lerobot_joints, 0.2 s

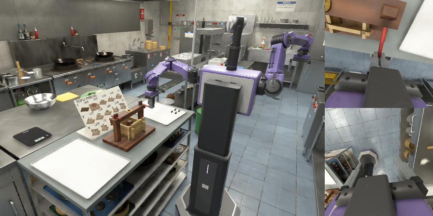R joints 153 -8 -29 77 50 -100 4, 528 -363 458, 0 0 -100, 0 -100 0, 94. L joints 101 58 -96 134 119 -101 -72, -138 465 219, 0 0 -100, 100 -1 0, 9. Torso joints 839. Base. Camera -1225 -269 805, 78 46 -42, 52 -86 2
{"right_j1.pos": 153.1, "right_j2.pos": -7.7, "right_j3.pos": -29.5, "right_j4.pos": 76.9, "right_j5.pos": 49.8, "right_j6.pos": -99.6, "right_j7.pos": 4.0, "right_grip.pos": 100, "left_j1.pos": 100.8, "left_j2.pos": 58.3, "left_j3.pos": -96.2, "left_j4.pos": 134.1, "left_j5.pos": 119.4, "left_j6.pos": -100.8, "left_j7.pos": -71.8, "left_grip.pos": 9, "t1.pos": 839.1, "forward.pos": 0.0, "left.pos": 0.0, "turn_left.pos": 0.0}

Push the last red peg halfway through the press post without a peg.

{"right_j1.pos": 153.1, "right_j2.pos": -7.7, "right_j3.pos": -29.5, "right_j4.pos": 76.9, "right_j5.pos": 49.8, "right_j6.pos": -99.6, "right_j7.pos": 4.0, "right_grip.pos": 100, "left_j1.pos": 101.0, "left_j2.pos": 58.0, "left_j3.pos": -96.1, "left_j4.pos": 133.2, "left_j5.pos": 119.2, "left_j6.pos": -100.5, "left_j7.pos": -70.7, "left_grip.pos": 6, "t1.pos": 839.1, "forward.pos": 0.1, "left.pos": 0.0, "turn_left.pos": 0.0}
